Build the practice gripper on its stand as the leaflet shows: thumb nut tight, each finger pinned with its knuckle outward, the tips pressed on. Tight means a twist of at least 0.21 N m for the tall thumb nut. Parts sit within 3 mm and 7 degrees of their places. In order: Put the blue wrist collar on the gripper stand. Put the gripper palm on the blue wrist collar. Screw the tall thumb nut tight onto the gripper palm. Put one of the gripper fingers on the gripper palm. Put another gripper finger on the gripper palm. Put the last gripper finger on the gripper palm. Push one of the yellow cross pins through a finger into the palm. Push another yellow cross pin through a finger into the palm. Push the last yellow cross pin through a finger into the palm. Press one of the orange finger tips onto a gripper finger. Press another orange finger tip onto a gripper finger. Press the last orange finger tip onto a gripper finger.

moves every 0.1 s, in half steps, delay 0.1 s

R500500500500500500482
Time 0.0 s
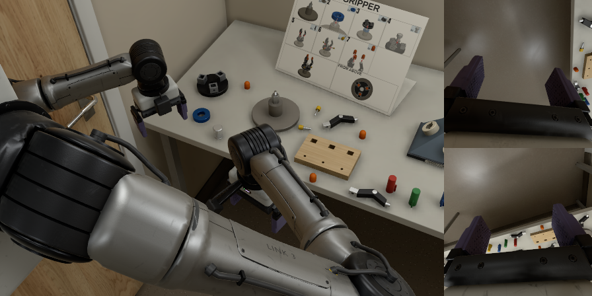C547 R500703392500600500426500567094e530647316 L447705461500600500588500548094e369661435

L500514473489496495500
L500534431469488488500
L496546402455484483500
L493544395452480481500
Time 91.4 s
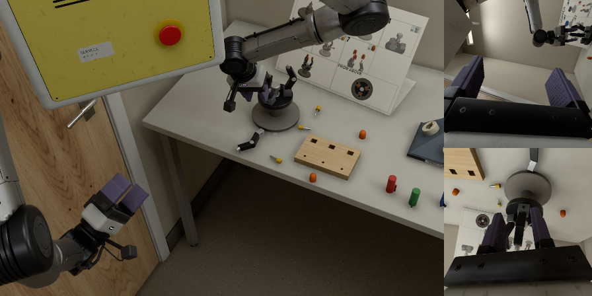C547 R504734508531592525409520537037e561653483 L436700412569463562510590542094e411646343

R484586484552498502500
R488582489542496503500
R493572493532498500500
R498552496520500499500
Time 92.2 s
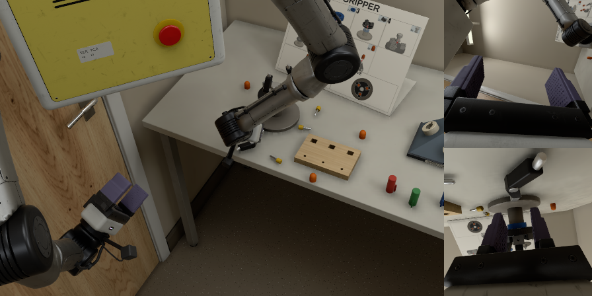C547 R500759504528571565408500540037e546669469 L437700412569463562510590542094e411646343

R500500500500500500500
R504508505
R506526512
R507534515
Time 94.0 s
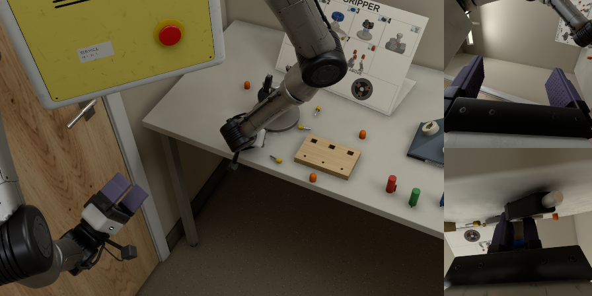C547 R502769508527571565408500538017e539672470 L436700412569463562510590542094e411646343

R497452500500506503500
R491440506505528518500e528484505
R476440513510552531500
R471444516514566539500
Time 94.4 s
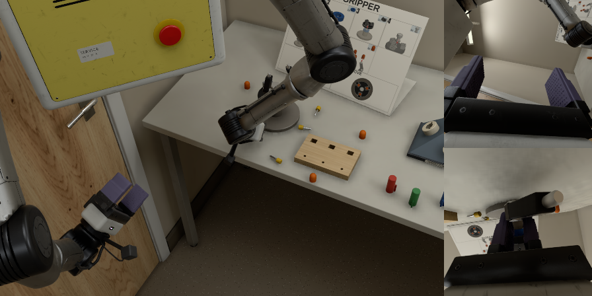C547 R501761508529572564412494546017e544669471 L437700412569463562510590542094e411646343

R477452518516572540500
R485458518518572537500
R485462521520572534500
R487464522523574533500
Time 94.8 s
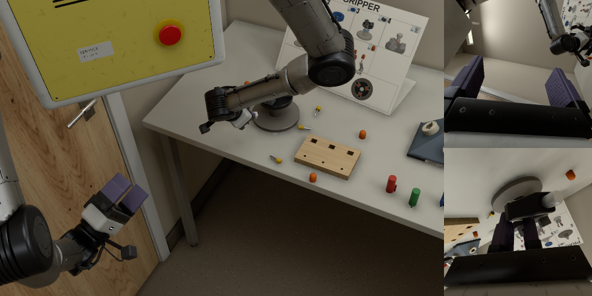C547 R496749513539575553458463583017e543671466 L437700412569463562510590542094e411646343

R488466524524574532500
R492470526526574528500
R495472528529574525500
R496474529533574523500e461518490
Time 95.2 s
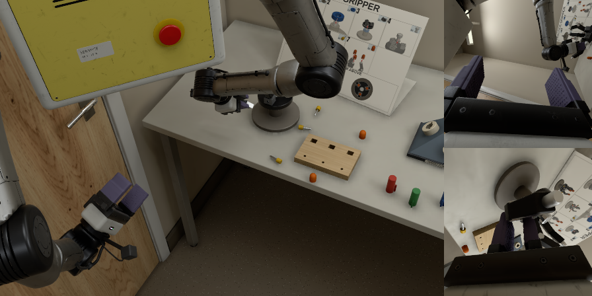C547 R494743517548576544510446584017e538674462 L437700412569463562510590542094e411646343

R501474530534574521500
R504476532536572518500
R506480533536572515500
R509482536540572513500
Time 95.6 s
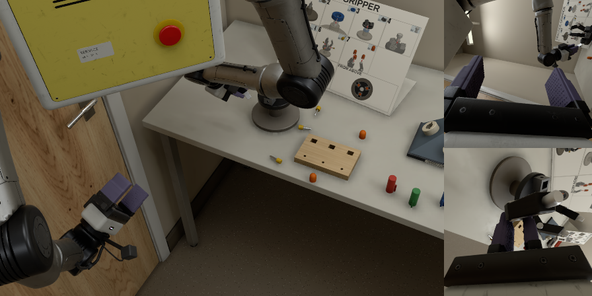C547 R494737525558575532562434542017e525679459 L436700412569463562510590542094e412646343

R513484536541572512500
R521486537542572510500
R525490537544570507500
R533492536547568503500
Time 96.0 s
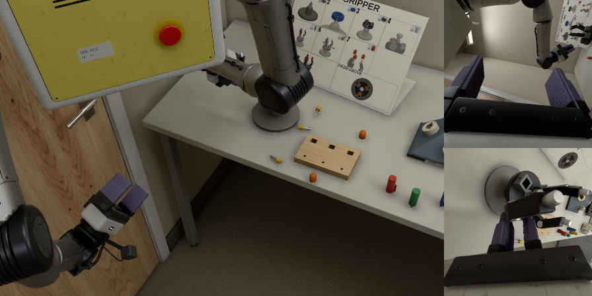C547 R498733533566572520575436483017e514681461 L436700412569463563510590542094e412646343

R541494532548566502500e472500519
R550498523544560500500e484498516
R553502518541552497500e489500512
R536514508527534497500e491500509
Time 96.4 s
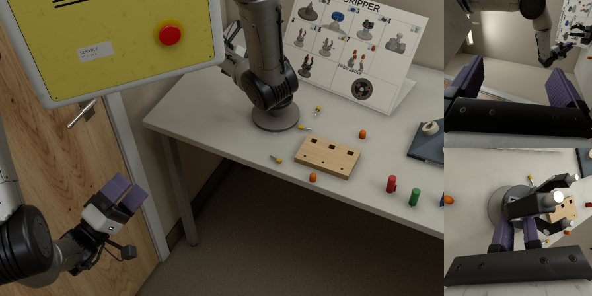C547 R507733539573567511554452431017e510681464 L436700412569463562510590542094e411646343

R516524502513516499500
R504518501
hold
hold
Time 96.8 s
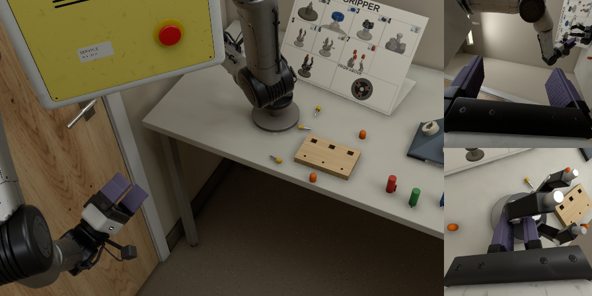C547 R511736539575566508545458421017e509681465 L436700412569463562510590542094e411646343

hold
R501502498
R501504498498500499500
R500508500
R499510502
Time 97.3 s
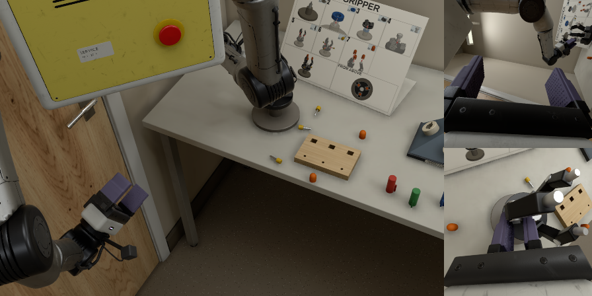C547 R511737539575566508545458422017e509681465 L436700412569463562510590542094e411646343

R500510500
R500508500
R500506500
hold
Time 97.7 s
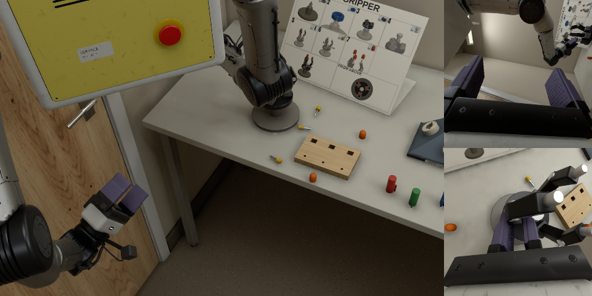C547 R511739540575565508545457422017e508681466 L436700412569463562510590542094e411646343

hold
hold
R500508500
R500516500
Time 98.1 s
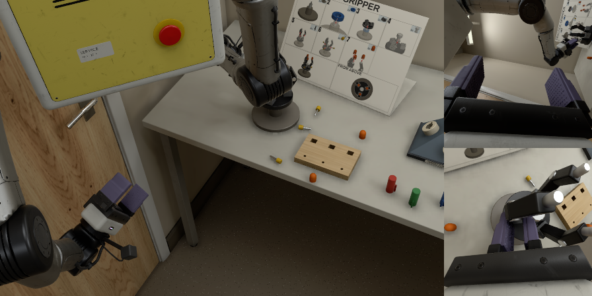C547 R511739540575566508545457422017e508681466 L436700412569463562510590542094e411646343

R500518500
R500516500
R500510500
hold
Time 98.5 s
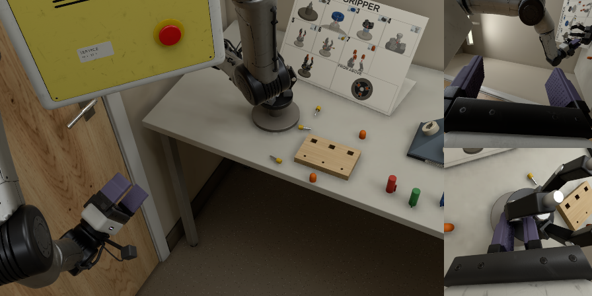C547 R511743539575565508545457422017e507680467 L436700412569463562510590542094e411646343

hold
R500500500500500500510
R500500500500500500507
hold
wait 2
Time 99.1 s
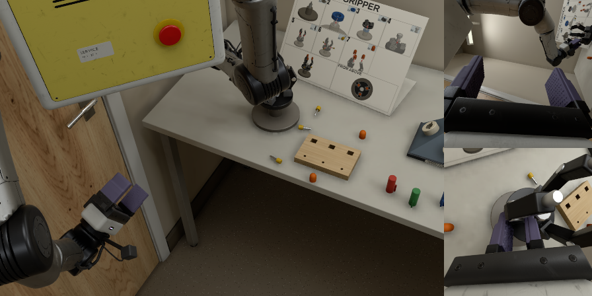C547 R511743539575566508545457422024e507680467 L436700412569463562510590542094e411646343

hold
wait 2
R488490499
R477480498
R465472497
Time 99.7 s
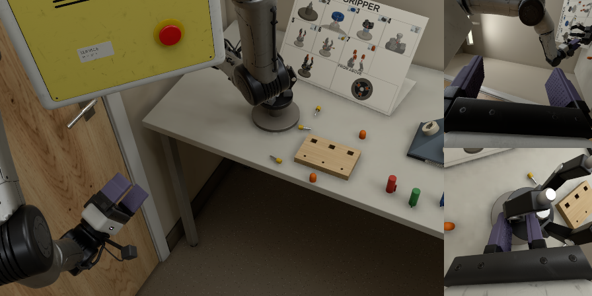C547 R510742539575566508545457422024e506680467 L437700412569463562510590542094e411646343

R463468496
R475478497
hold
hold
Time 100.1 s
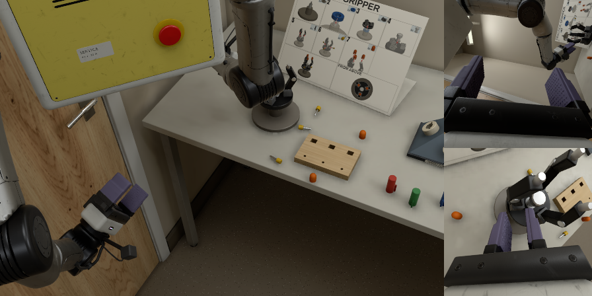C547 R503737539575566508545457422024e503681466 L436700412569463562510590542094e411646343

hold
B499500500
B494507500
B484518500
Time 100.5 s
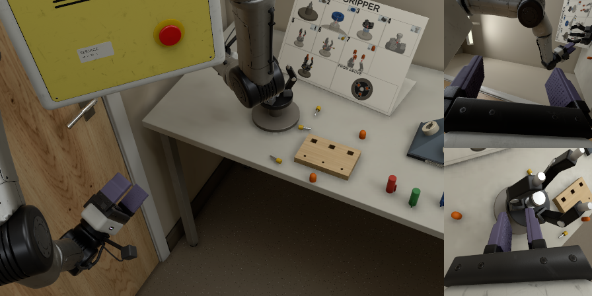C547 R504736538575565508545457422024e503681465 L437700411568462562511590542094e411646342

B476526500
B476527500
B483519500
R503496507500500500500
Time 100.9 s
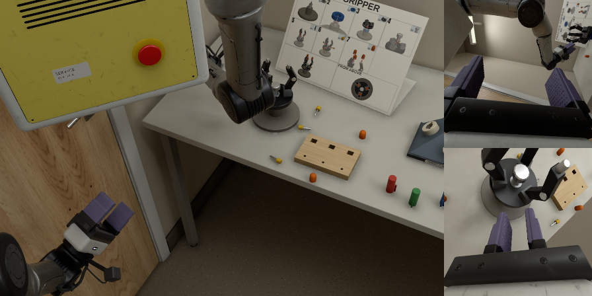C547 R495737525575566508545457422024e496681453 L428700398569463563510590542094e404646330

hold
hold
hold
hold
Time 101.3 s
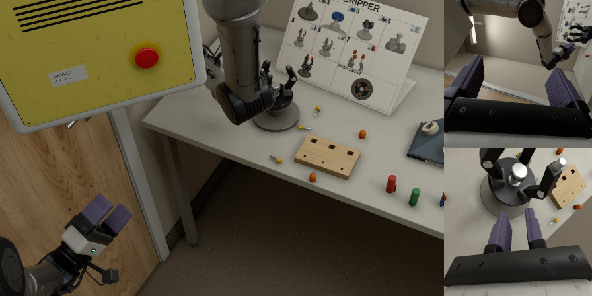C547 R496737526575566508545457422024e496681453 L429700399569463562510590542094e404646330

hold
hold
hold
hold
R500506500e500508500 L500506500e500508500
